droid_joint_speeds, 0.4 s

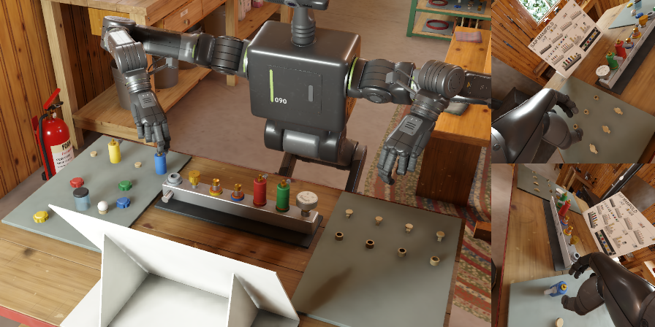R joints 133 75 -108 118 109 -62 -7, 435 -254 99, 0 0 -100, 64 76 0, 42, tips 15 18 124, 23 75 125, 6 75 125, -10 40 66, -22 40 59. L joints 151 80 -114 115 101 -75 14, 439 335 163, 0 0 -100, -93 38 0, 29, tips 15 -25 124, 23 -68 125, 6 -69 125, -10 -40 66, -22 -39 60. Torso joints 181. Base. Camera 1540 442 896, -77 -32 -56, -38 92 0

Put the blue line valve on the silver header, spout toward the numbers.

[-0.02, 0.01, -0.01, 0.02, -0.02, 0.02, 0.01, 0.56, 0.000, 0.000, 0.000, 0.000, 0.000, 0.000, 0.000, 0.000, 0.000, 0.000, 0.000, 0.000, 0.000, 0.000, 0.000, 0.00, 0.00, 0.00, 0.00, 0.00, 0.00, 0.00, 0.70, 0.000, 0.000, 0.000, 0.000, 0.000, 0.000, 0.000, 0.000, 0.000, 0.000, 0.000, 0.000, 0.000, 0.000, 0.000, 0.000, 0.000, 0.000, 0.000]
